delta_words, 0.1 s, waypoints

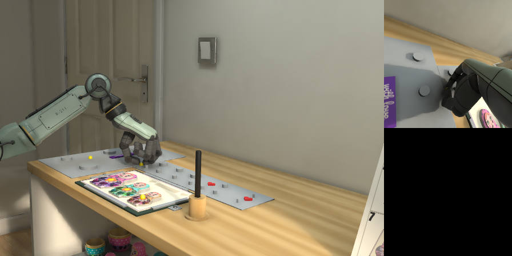R -141 337 1212, 0 100 0, 100 0 -6, 0, tips 22 43 129, 24 67 131, 8 53 80, -13 50 71. Camera 1140, 0 18 98, 100 -3 0

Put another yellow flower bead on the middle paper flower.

R left 1 up 11t500502499i500498499m500500500r500500500
